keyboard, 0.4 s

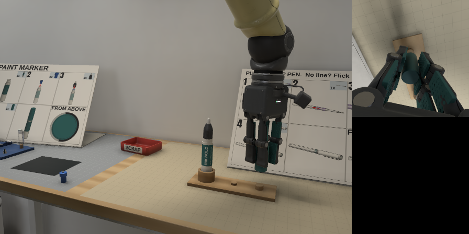R 187 182 573, 0 100 0, -80 0 -60, 23. Camera 269, 0 18 98, 100 -2 0

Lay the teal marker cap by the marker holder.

> f3 e1 x23
